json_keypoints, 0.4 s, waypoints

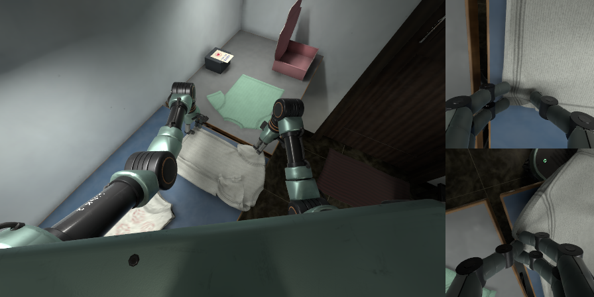R 465 -203 830, -1 20 -98, -64 75 16, 0, tips 0 -4 142, 12 7 145, -12 -1 142. L 619 69 799, 5 -4 -100, -81 59 -6, 25, tips 0 22 145, 12 -20 147, -12 -20 147. Base. Camera 119 -8 1476, 49 -5 -87, -11 -99 0
{"right": {"points": [466.6, -226.8, 947.6, 471.8, -210.0, 828.5, 459.0, -195.0, 831.7], "thumb": [0.0, -3.6, 142.2], "index": [11.5, 7.5, 145.2], "middle": [-11.5, -0.9, 141.9]}, "left": {"points": [613.5, 73.2, 919.0, 601.4, 81.9, 797.8, 637.6, 55.7, 800.6], "thumb": [0.0, 21.6, 145.0], "index": [11.5, -20.0, 146.7], "middle": [-11.5, -20.3, 147.1]}, "base": [0.0, 0.0, 0.000]}

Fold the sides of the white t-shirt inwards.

{"right": {"points": [467.1, -226.9, 947.3, 472.3, -210.1, 828.2, 459.5, -195.1, 831.4], "thumb": [0.0, 13.1, 131.8], "index": [11.5, -10.6, 136.1], "middle": [-11.5, -9.2, 137.1]}, "left": {"points": [613.3, 72.7, 916.8, 602.2, 80.5, 795.7, 636.2, 55.9, 798.3], "thumb": [0.0, 19.4, 145.2], "index": [11.5, -18.5, 146.2], "middle": [-11.5, -18.3, 146.6]}, "base": [-0.8, 0.2, 0.000]}
